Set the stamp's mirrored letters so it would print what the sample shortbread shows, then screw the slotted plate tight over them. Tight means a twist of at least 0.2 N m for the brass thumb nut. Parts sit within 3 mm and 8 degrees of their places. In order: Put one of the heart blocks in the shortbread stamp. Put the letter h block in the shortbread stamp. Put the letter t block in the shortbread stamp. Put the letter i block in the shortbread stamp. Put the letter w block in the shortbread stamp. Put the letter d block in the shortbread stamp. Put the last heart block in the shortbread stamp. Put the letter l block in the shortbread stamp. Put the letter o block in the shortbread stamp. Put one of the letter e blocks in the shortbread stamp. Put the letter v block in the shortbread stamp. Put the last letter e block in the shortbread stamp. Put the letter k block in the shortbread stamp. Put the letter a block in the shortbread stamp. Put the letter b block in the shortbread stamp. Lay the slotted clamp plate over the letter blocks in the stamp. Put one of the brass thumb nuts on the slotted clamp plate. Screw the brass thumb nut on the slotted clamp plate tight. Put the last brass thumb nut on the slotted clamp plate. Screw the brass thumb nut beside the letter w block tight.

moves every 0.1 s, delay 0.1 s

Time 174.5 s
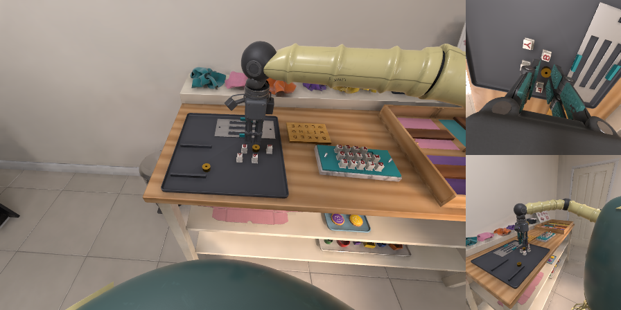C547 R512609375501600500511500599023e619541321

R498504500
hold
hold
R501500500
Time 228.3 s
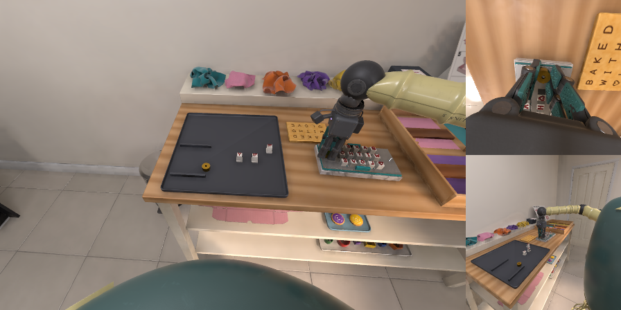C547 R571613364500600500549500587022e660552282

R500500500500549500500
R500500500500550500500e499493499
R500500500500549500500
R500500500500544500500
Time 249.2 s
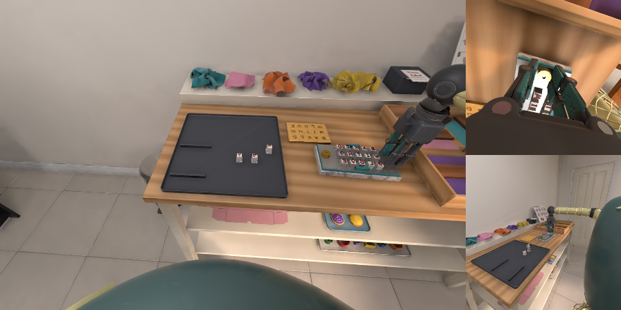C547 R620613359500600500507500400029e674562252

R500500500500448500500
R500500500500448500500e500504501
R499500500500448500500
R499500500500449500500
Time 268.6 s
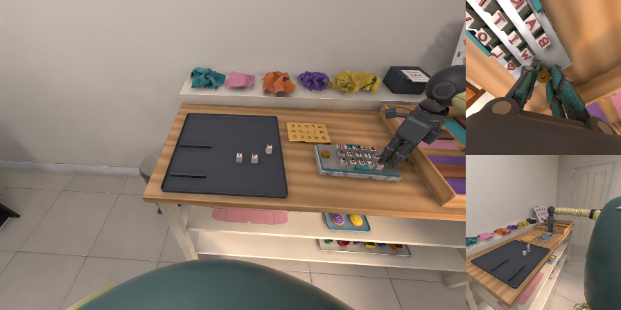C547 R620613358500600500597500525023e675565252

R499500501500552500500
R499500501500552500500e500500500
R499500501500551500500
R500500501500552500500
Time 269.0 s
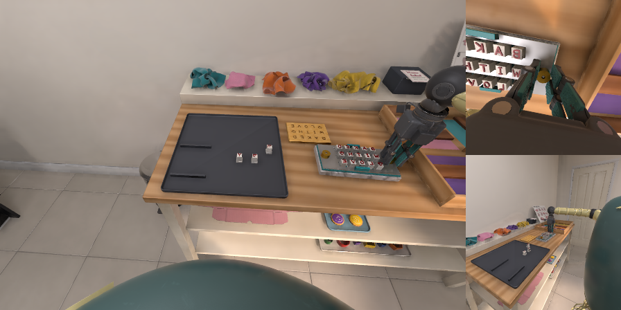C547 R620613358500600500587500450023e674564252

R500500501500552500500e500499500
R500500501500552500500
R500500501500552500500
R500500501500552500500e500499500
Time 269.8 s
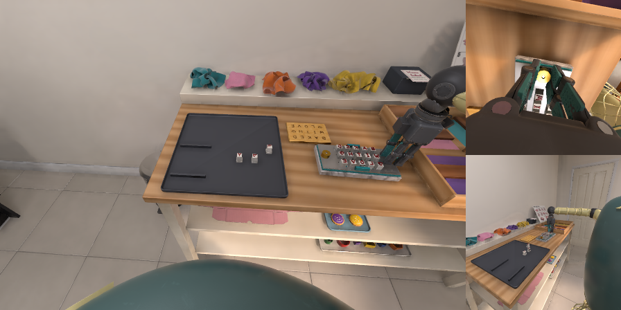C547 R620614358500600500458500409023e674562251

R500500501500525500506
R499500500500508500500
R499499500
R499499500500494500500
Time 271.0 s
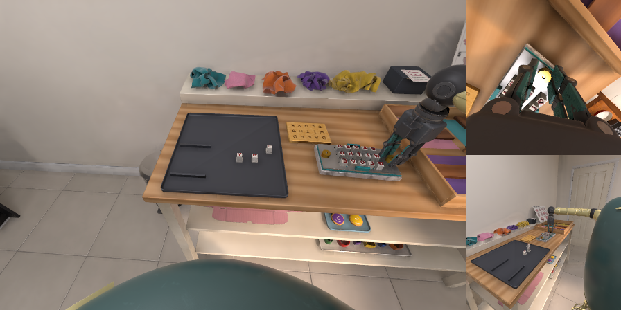C547 R620613359500600500547500412029e674563252

R499500499500448500500
R499500500500448500500e500504501
R500499500500448500500
R500500500500448500500
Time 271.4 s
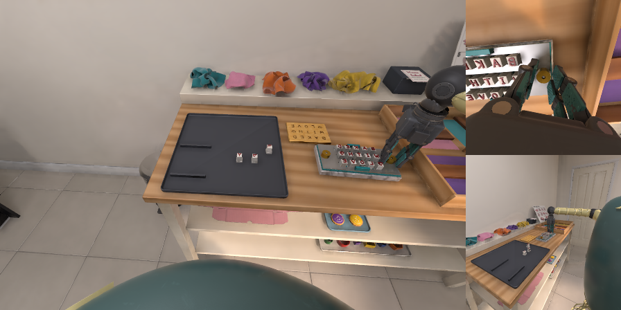C547 R620613358500600499598500480029e674564252

R499499500500448500500e500503501
R499499500500448500500
R499500500500448500500
R500500500500448500500e500504501
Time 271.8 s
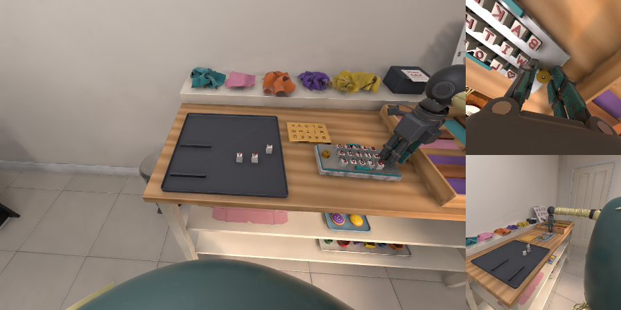C547 R620613358500600500588500547029e674565252

R499500500500448500500
R499501500500448500500
R500499500500448500500e500502500
R500499500500448500500
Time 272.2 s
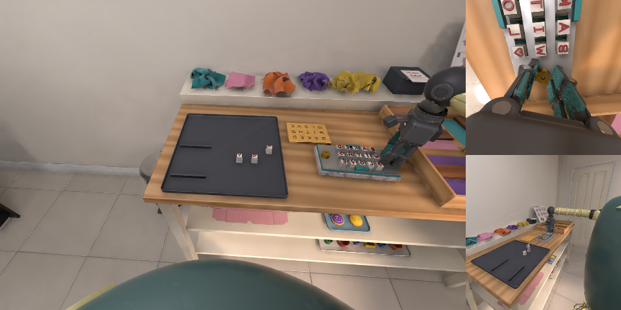C547 R620614358500600500529500596029e674567252

R500500500500449500500
R499499500500449500500e500501500
R499499500500448500500
R499500500500454500500e500505501
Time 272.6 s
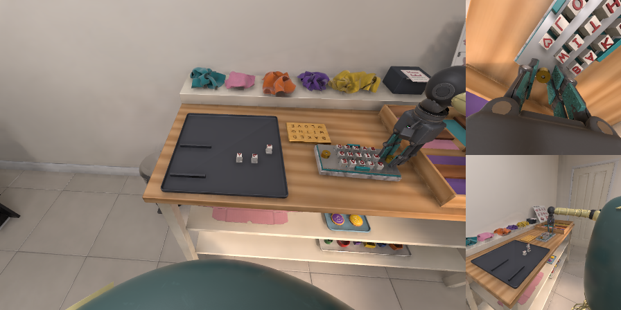C547 R620613358500600500453500588029e675567252

R500499500500474500500
hold
R499500500
hold
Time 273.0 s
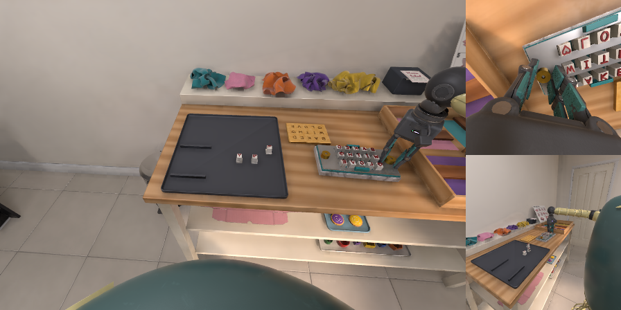C547 R620614358500600500427500568029e675569252

R499500500500500500481
hold
hold
hold
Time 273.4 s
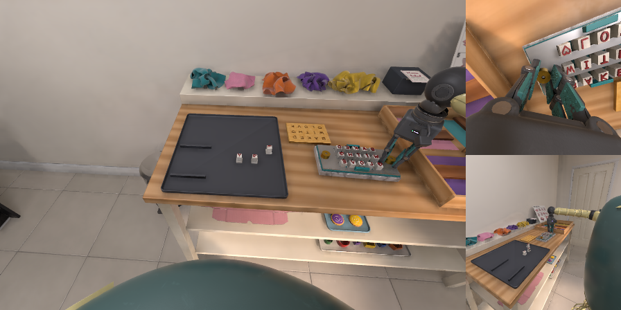C547 R620614358500600500427500568022e675569252

R499499500500506500500
R499499500500525500500
R500499500500541500500
R500499500500547500500e500498499
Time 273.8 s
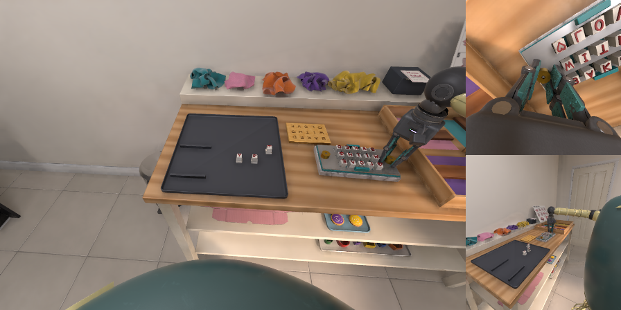C547 R620614358500600500454500589022e674567252

R500499500500549500500
R500499500500549500500e500500500
R500499500500549499500
R499499500500549499500
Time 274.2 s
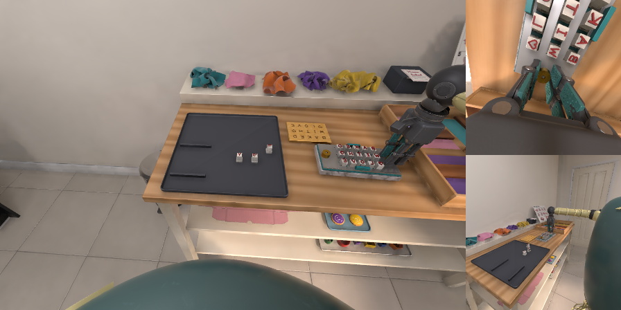C547 R620614358500600500525500597022e674566252

R499499500500549500500e500500500
R500499500500549500500
R500499500500549500500
R500499500500549500500e500499500
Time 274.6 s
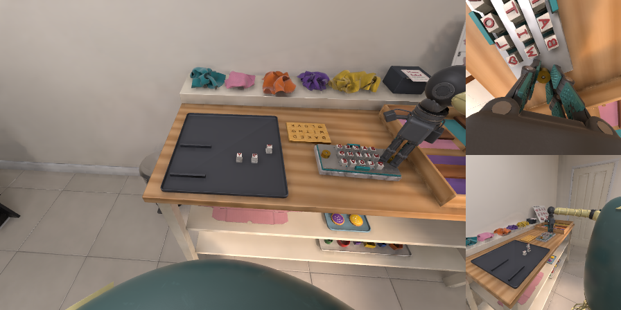C547 R620614358500600500584500554022e674565252

R499499500500549500500
R499499501500549500500
R499499501500545500500e499498502
R500499500500536500500
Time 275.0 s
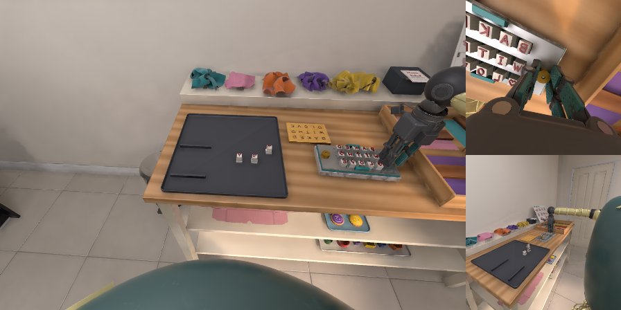C547 R620614358500600500599500485022e674565252

R500499500500527500500
R500499500500524500500
R500499500500524500500
R500499500500523500500e500502500
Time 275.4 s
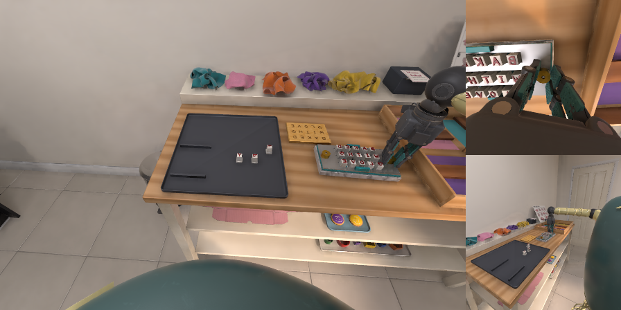C547 R620614358500600500586500448022e674564252

R499499500500523500500
R499499500500523500500
R499499500500523500500
R500499500500524500500
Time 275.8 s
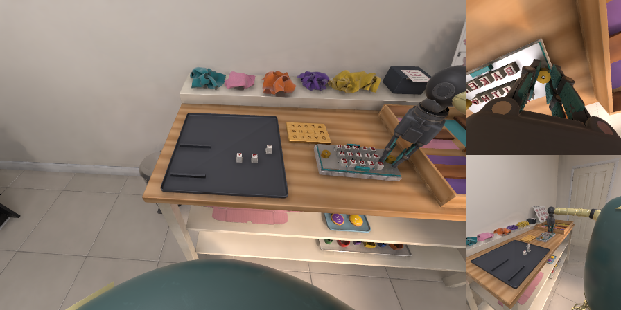C547 R620614358499600500563500423021e674564252

R500499500500522500500
R500499500500516499500
R499499500500511499500e500503501
R499499501500509500500
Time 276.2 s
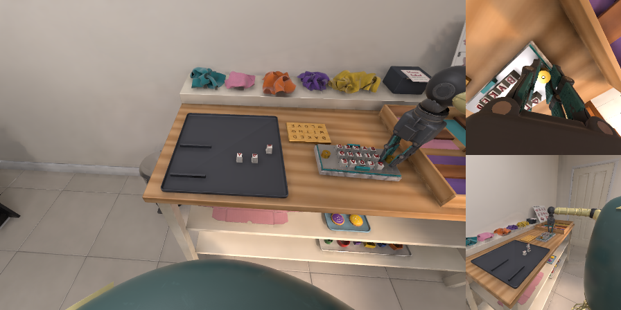C547 R620614358500600500542500409021e674564251

R500499501500509500500
R500499500500509500500
R499500500500498500500
hold
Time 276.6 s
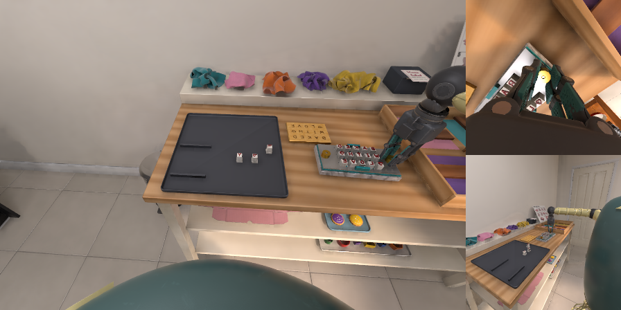C547 R620614358500600500536500407021e674564252

hold
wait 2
R499500500500499500515
R499500500500499500510
hold
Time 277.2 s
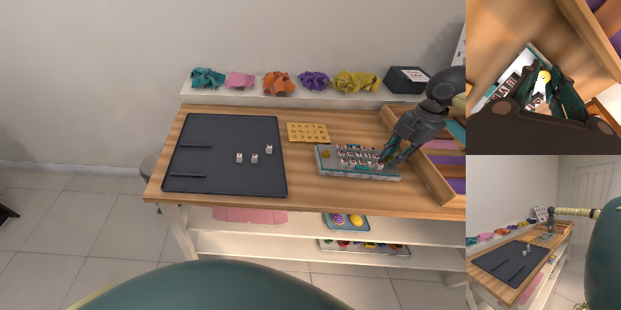C547 R620614358500600500538500408031e674564252

hold
R500497500
R500491500
R500484500
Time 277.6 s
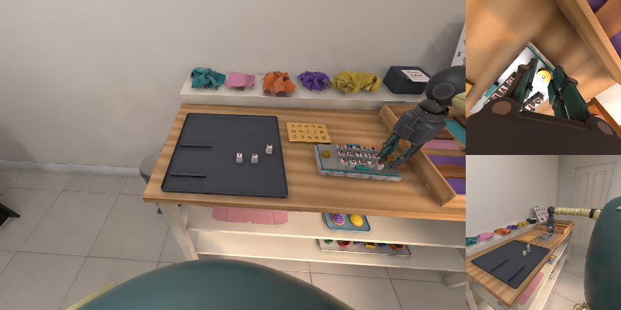C547 R620613358500600500539500408031e674563252

R499476500
R497468497501500499540e499491500
R492457487500500499540
R488451477500500500540
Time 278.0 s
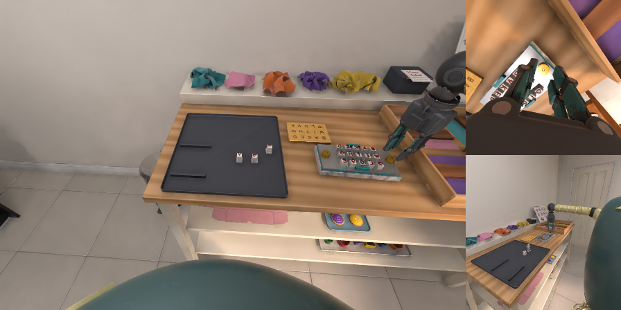C547 R619601357500600500539500408041e674558251

R487459474500500500540
R489475478499500500539
R494489488
hold
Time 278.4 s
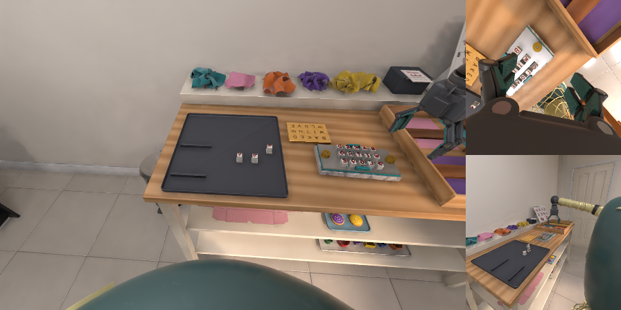C547 R614586348500600501539500408112e675553246

hold
hold
hold
hold
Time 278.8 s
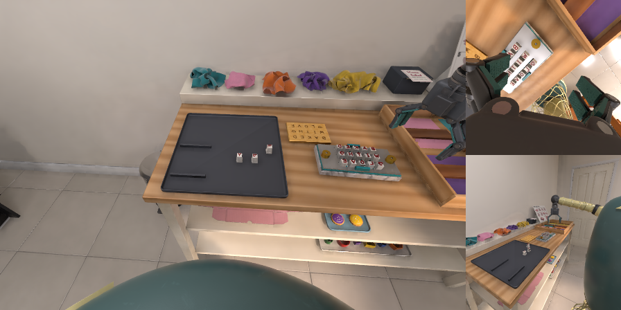C547 R614586347500600500539500408112e675553246

hold
hold
hold
hold
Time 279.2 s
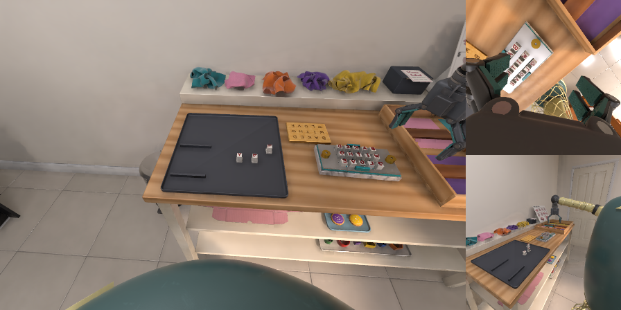C547 R614586347500600500539500408112e675553246

hold
hold
hold
hold
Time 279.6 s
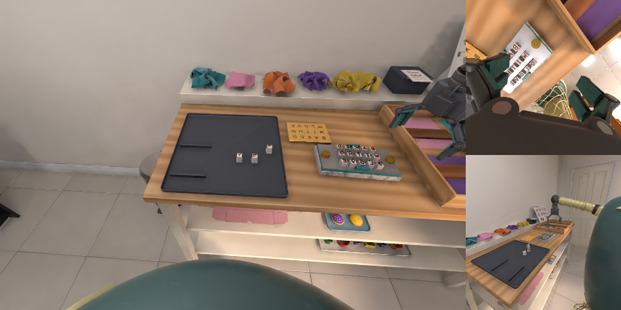C547 R614586347500600500539500408112e675553246

done
